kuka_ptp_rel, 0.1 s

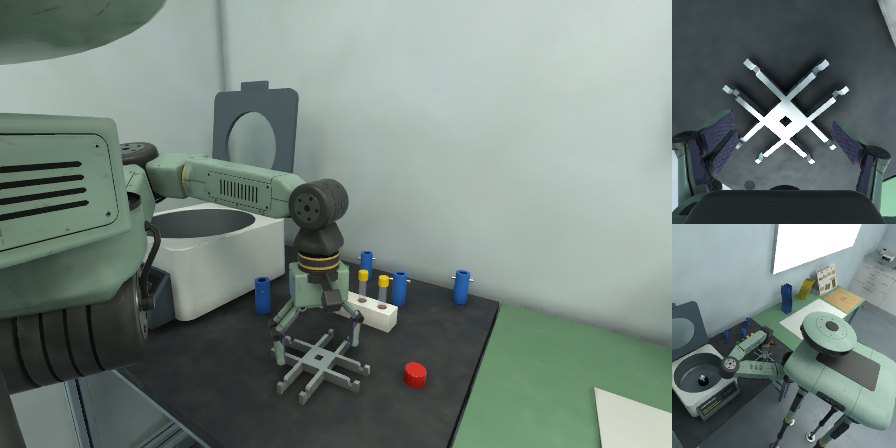R joints -49 103 81 142 75 85 47, 496 -120 35, 0 0 -100, 64 -77 0, 113. Torso joints 617. Base. Camera 68 -323 385, 89 36 -27, 38 -92 2

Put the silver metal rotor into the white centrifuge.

PTP_REL {A1 -0.13, A2 -0.31, A3 0.95, A4 0.33, A5 0.97, A6 -0.39, A7 -0.08}
